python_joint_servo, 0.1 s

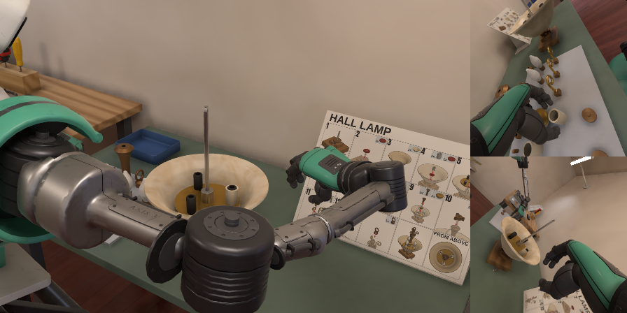R joints 83 83 -82 85 160 -70 -109, 490 -340 993, 34 47 -81, 0 87 50, 28, tips 15 25 124, 24 68 125, 6 69 125, -10 40 66, -21 39 60. L joints 103 94 -127 111 115 -36 -64, 371 348 778, 0 0 -100, -54 84 0, 43, tips 15 -18 125, 24 -75 126, 6 -76 125, -10 -40 66, -21 -39 60. Torso joints 238. Base. Camera -200 -813 1504, 64 61 -47, 69 -72 1
right.servo_j([1.447, 1.450, -1.437, 1.490, 2.788, -1.213, -1.894])
right.gripper.move(0.028)
right.move_thumb(0.015, 0.025, 0.124)
right.move_index(0.024, 0.068, 0.125)
right.move_middle(0.006, 0.069, 0.125)
right.move_ring(-0.010, 0.040, 0.066)
right.move_little(-0.021, 0.039, 0.060)
left.servo_j([1.798, 1.645, -2.218, 1.934, 2.013, -0.631, -1.112])
left.gripper.move(0.043)
left.move_thumb(0.015, -0.018, 0.125)
left.move_index(0.024, -0.075, 0.126)
left.move_middle(0.006, -0.076, 0.125)
left.move_ring(-0.010, -0.040, 0.066)
left.move_little(-0.021, -0.039, 0.060)
torso.move(0.238)
base.move(0.000, 0.000, 0.000)

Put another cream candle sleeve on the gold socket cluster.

right.move_index(0.024, 0.067, 0.125)
left.servo_j([1.769, 1.620, -2.245, 1.916, 2.046, -0.577, -1.155])
left.move_index(0.024, -0.076, 0.126)
